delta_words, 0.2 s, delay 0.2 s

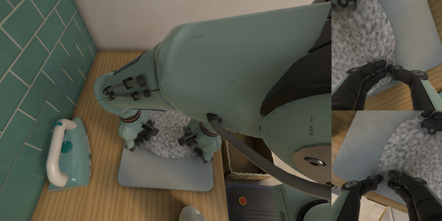R 75 560 192, -11 99 7, -36 -10 93, 11, tips 0 -20 176, 15 13 178, -15 13 178. L -115 563 221, 0 100 0, -48 0 -88, 0, tips 0 11 174, 15 -10 176, -15 -12 177. Camera 604, -4 86 51, 100 5 0

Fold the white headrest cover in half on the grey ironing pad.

R left 1 down 3 away 1 tipaway 0 close 6t500499501i500493500m500491500 L down 1 tipaway 0t500484492i500511495m500514494
